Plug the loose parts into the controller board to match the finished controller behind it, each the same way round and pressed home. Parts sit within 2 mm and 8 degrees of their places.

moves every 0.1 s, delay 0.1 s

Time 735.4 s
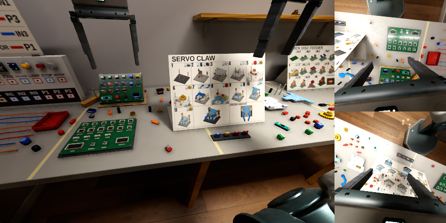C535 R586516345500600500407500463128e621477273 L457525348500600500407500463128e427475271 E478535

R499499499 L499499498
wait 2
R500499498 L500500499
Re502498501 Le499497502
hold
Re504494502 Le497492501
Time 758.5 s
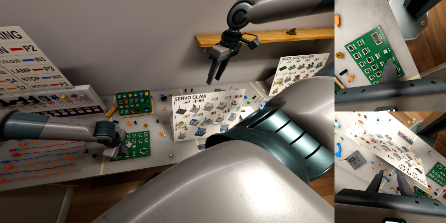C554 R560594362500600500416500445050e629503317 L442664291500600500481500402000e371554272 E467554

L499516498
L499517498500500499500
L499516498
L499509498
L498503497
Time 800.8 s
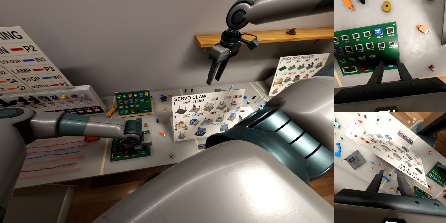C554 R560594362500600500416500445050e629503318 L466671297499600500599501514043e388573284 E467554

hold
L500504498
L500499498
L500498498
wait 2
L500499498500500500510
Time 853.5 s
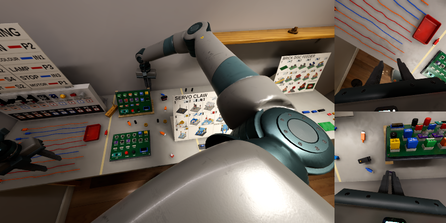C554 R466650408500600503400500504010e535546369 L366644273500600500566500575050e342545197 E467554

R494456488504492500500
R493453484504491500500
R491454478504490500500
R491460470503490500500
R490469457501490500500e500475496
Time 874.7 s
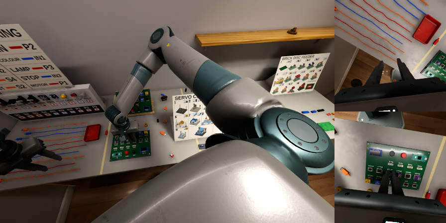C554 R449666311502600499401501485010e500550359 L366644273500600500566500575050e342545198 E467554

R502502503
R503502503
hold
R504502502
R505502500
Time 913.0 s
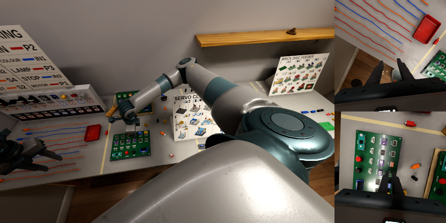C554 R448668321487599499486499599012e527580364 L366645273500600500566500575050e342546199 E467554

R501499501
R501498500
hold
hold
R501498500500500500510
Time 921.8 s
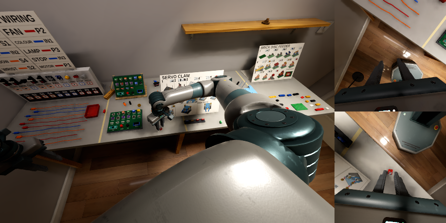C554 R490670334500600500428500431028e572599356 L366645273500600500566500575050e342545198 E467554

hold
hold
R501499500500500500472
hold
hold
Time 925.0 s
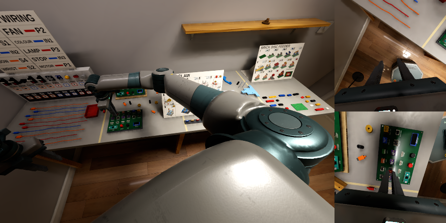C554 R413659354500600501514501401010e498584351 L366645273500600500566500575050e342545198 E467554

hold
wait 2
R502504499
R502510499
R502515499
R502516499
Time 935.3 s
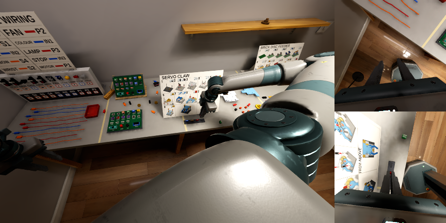C554 R555656350500600501512501401004e632557332 L365645273499600500566500575050e341545198 E467554

R424486498e444534551
R421490497e436534552
R421493496500499500500
R421495496
R421497497
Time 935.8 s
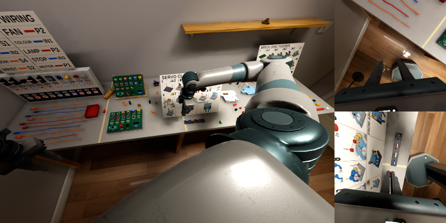C554 R521651349500600500512500401004e605572352 L366645273500600500566500575050e342545198 E467554

R420498497
R420499497
R421499496
R421499497
R421500497500499501500e418510511
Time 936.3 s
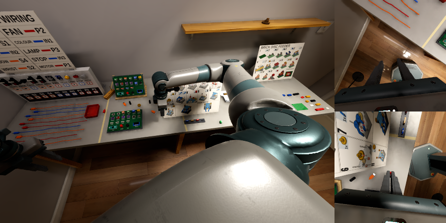C554 R487651348501600500512500401004e570582363 L366645273500600500566500575050e342545198 E467554

R421501497
R421501497
R422503497
R422505497501499501500
R426509497
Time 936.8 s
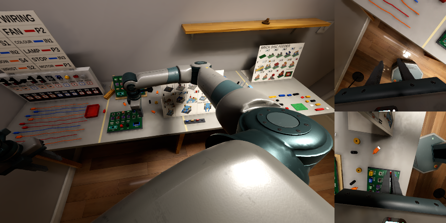C554 R453652347501600499513499401004e536585364 L366645273500600500566500575050e342545198 E467554

R434514497
R453517499
R472518500
R489513501
hold
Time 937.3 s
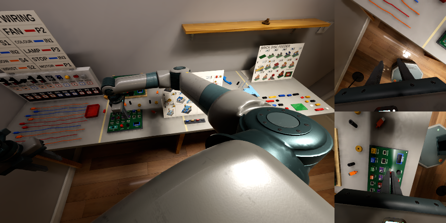C554 R433659347501600500514500401004e518588358 L366645273500600500566500575050e343545198 E467554

hold
hold
hold
hold
hold
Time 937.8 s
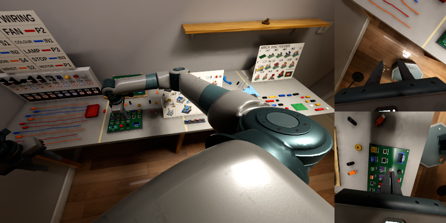C554 R433660347500600500514500401004e517588358 L366645273500600500566500575050e342545198 E467554

R503499500
hold
R503499500
hold
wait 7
R501504500
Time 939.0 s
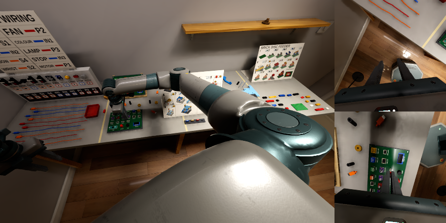C554 R433660347500600500514500401004e518588358 L366645273500600500566500575050e342545198 E467554

R502510500
R502515499
R502516499
R501513499
R501510500
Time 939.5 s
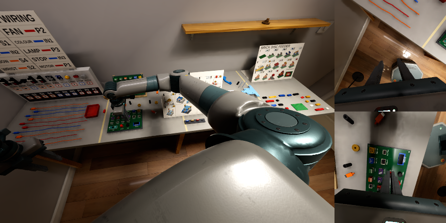C554 R433665347500600500514500401004e518591357 L366645273500600500566500575050e342545198 E467554

R501507500
R501507500
R501507500e497500499
R502508500
R502508500
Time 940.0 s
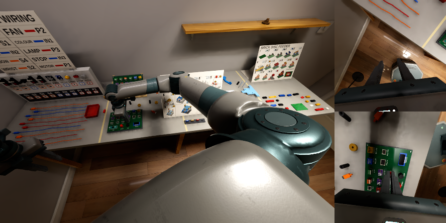C554 R433668347500600500514500401004e517592357 L366645273500600500566500575050e342545198 E467554

R502510500
R502511500
hold
hold
R502503500
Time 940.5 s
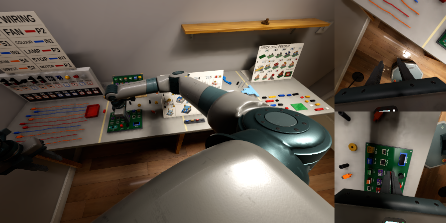C554 R433669348500600500514500401004e517592357 L366645273500600500566500575050e342545198 E467554

R502498500
R502497500
hold
hold
R502498500501500500510
R502499500500500500509
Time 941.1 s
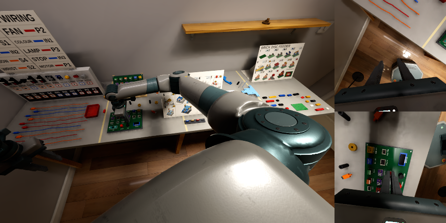C554 R433668347500600500514500401004e518592356 L366645273500600500566500575050e342545197 E467554

hold
R501500499
hold
hold
hold
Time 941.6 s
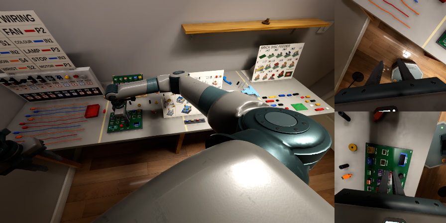C554 R433668347500600500514500401013e518592356 L366645273500600500566500575050e342545198 E467554

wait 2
R501492500
R503483500
R509471500
R519464499500500500503
R539466499
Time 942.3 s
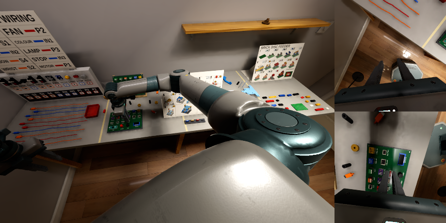C554 R435662347500600500514500401013e520588359 L366645273500600500566500575050e342545198 E467554

R559473500
R576483500
R583490500
R586495499500501499500e579492507
R586498499500501499504
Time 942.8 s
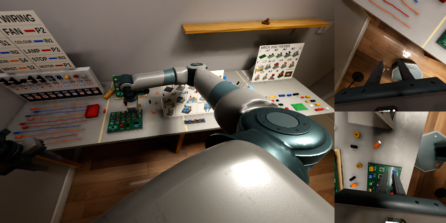C554 R461653347499600501514501401016e549585364 L366645273500600500566500575050e342545197 E467554

R586499498
R586500499499501499506
R586500499
R586501499
R586501499
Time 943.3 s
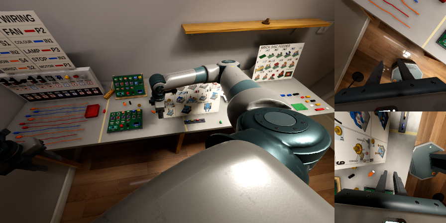C554 R497653347499600501513501401022e585579360 L366645273500600500566500575050e342545197 E467554

R584502499
R580506499
R572511498
R553515499
R532517499500501500500
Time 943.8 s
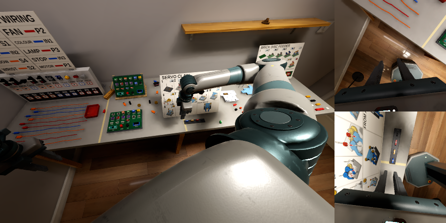C554 R531655347500600500513500401022e616569345 L366645273500600500566500575050e341545198 E467554

R514512500
hold
R501501499
hold
hold
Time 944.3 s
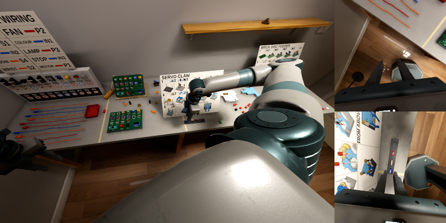C554 R537659347500600500512500401022e619569343 L366645273500600500566500575050e342545198 E467554

hold
hold
R498499499
hold
hold
hold
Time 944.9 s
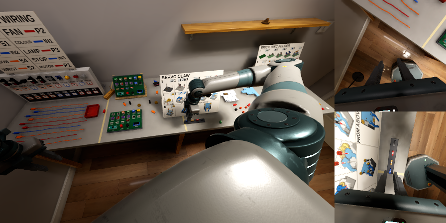C554 R536659347500600500512500401022e618569343 L366645273500600500566500575050e342545198 E467554

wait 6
R501507499
R501514499500501500500
R501523499
R500526500
R500522499e493509503
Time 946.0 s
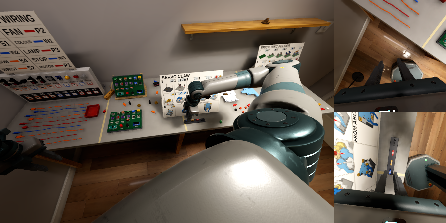C554 R536665347500600500511500401022e617572343 L366645273500600500566500575050e342545198 E467554

R500515500e494503504
Re496500503
hold
hold
R501499499500500500478
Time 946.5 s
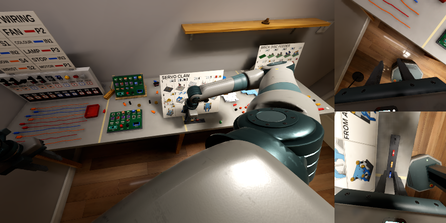C554 R536670347500600500511500401022e616573344 L366645273500600500566500575050e342545198 E467554

hold
hold
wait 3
R500498499
R500496499
R500492499
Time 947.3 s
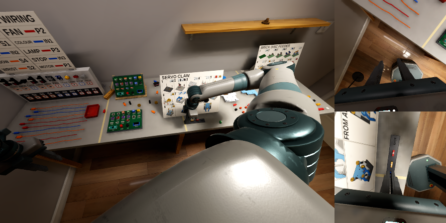C554 R536670347500600500511500401004e616572344 L366645273500600500566500575050e342545198 E467554

R500488500
R498478499
R493468499
R477463499
R458464499
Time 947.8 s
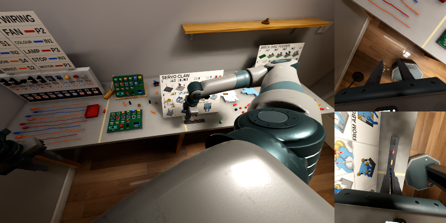C554 R534660347500600500511500401004e616570345 L366645273500600500566500575050e341545198 E467554

R438472498
R425481498500499499500
R419488498
R416492498500499500500
R416495498e413517525
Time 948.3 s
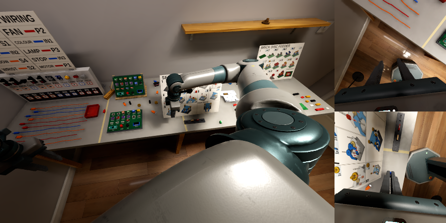C554 R503652347501600500512500401004e587579359 L366645273500600500566500575050e342545198 E467554

R417497497500499501500e413513519
R417498498
R417499498501499501500
R416499498
R416501498
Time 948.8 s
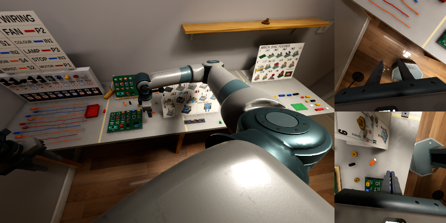C554 R467651346501600499513499401004e550584365 L366645273500600500566500575050e342545198 E467554

R416502498
R418504499501499501500
R422509499
R429514499
R449518500e451504481
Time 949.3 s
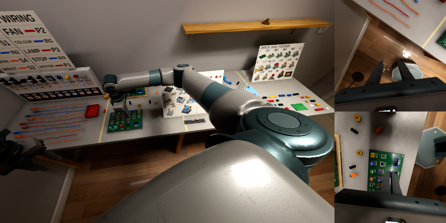C554 R432654345502600499514499401004e516586358 L366645273500600500566500575050e342545198 E467554

R469519500
R488513501
R498507501
hold
hold
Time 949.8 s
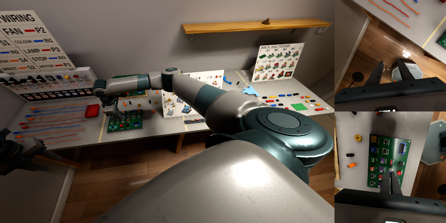C554 R424659345500600500514500401004e508587355 L366645273500600500566500575050e342545198 E467554

hold
hold
hold
R502499500
R503499501
hold
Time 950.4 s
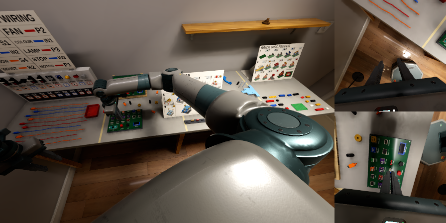C554 R424659345500600500514500401004e509587355 L366645273500600500566500575050e342545198 E467554

R502499500
hold
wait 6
R501504500
R501510500
R501515500
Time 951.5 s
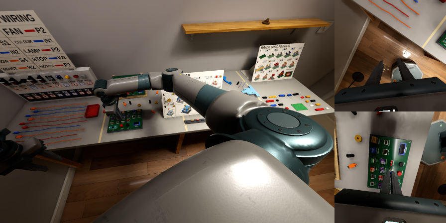C554 R424661346500600500514500401004e509588355 L366645273500600500566500575050e342545198 E467554

R501516500
R501513499
R502509499
R502507500
R502507500
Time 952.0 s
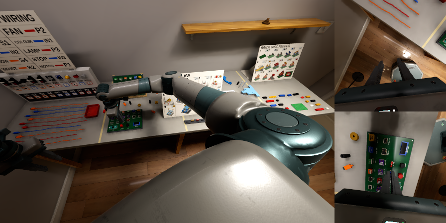C554 R424666346500600500514500401004e509591353 L366645273500600500566500575050e342545198 E467554

R501507500
R501508499
R501508500
R502510500
R502511500
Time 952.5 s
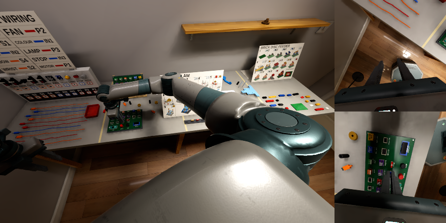C554 R424668346500600501514501401004e508592353 L366645273500600500566500575050e342545198 E467554

hold
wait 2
R502503500
R502498500
R502497500
hold
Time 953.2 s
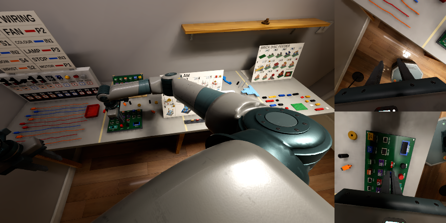C554 R424668346500600500514500401004e509592353 L366645273500600500566500575050e342545198 E467554

hold
R502498500500500500510
R502499500500500500509
hold
hold
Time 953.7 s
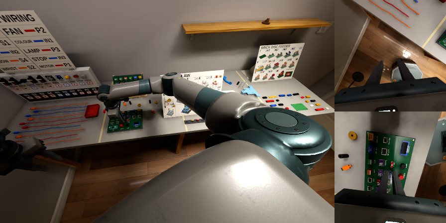C554 R424668346500600500514500401013e509592353 L366645273500600500566500575050e342545198 E467554

hold
R501499499
hold
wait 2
R501492500
R502485500
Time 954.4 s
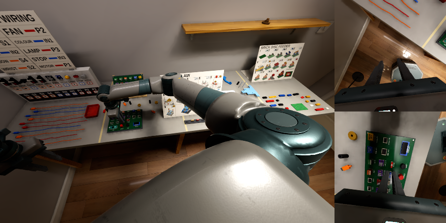C554 R424668346500600500514500401013e509592353 L366645273500600500566500575050e342545198 E467554

R506473500
R515467500
R533467500e528485517
R552473501500500500503e546487521
R568482501
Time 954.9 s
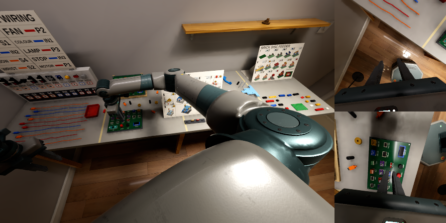C554 R431657346500600500514501401013e518586359 L366645273500600500566500575050e343545198 E467554

R576488501
R580493500
R581496500499500499503
R581498500
R581499501
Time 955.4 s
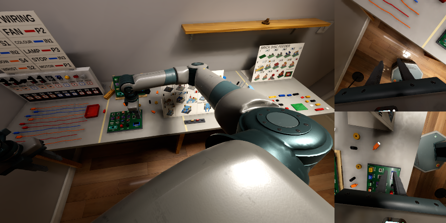C554 R462653346499600501514501401019e549585364 L366645273500600500566500575050e342545197 E467554

R581500501
R581500501499501499500e578487492
R581500501e579483487
R580500500499501499503
R580500500
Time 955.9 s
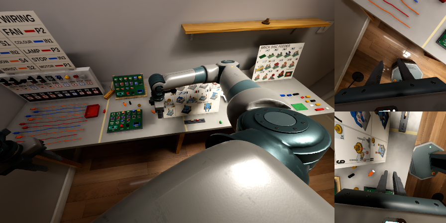C554 R496653347500600500513500401019e584579360 L366645273500600500566500575050e342545197 E467554

R579500500
R580501501
R578502501
R574507500
R566511500
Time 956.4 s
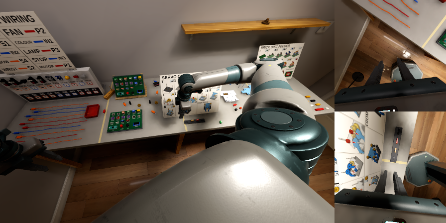C554 R530654348500600500513500401022e616568345 L366645273500600500566500575050e342545198 E467554

R547515500
R528516500
R512511499
hold
hold
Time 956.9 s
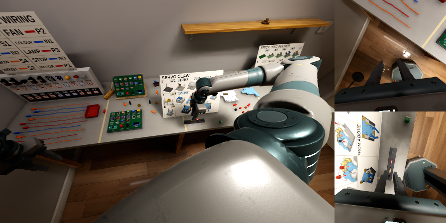C554 R546660348500600500513500401022e625564338 L366645273500600500566500575050e342545198 E467554

R501500499
hold
hold
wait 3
R499499499
hold
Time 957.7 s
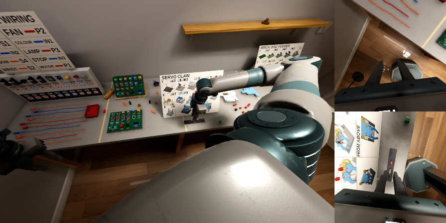C554 R546660348500600500513500401022e625564338 L366645273500600500566500575050e342545198 E467554

R499499499
R499499499
hold
hold
hold
hold
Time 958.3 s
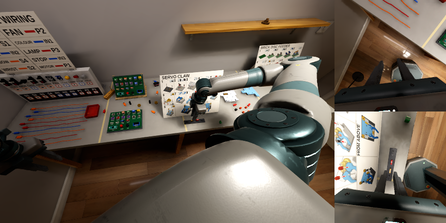C554 R546660348500600500513500401022e625564338 L366645273500600500566500575050e342545198 E467554

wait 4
R501506499
R501514499
R501522499500501500500
R501525499
R501522499
R500515499
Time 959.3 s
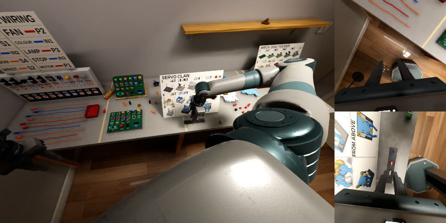C554 R546667348500600499512499401022e623567339 L366645273500600500566500575050e342545198 E467554

R500507499
hold
hold
R500499499501500500478
hold
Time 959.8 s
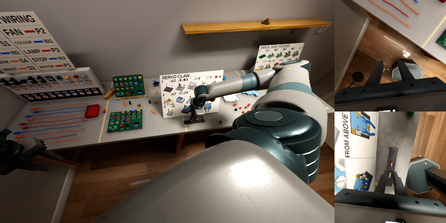C554 R546670348500600500512500401022e623568339 L366645273500600500566500575050e342545198 E467554

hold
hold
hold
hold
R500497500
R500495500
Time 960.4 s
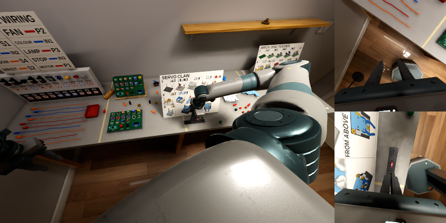C554 R546670348500600500512500401004e623568339 L366645273500600500566500575050e342545198 E467554

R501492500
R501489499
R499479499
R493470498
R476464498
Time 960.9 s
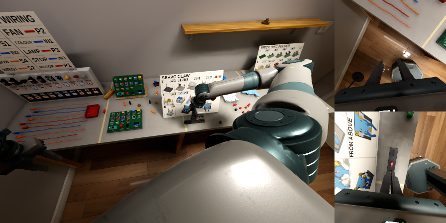C554 R546665348500600500512500401005e624566338 L366645273500600500566500575050e342545198 E467554

R458466497e471508525
R438473497499499500500e450519538
R426481497e435524544
R419488496
R418491496
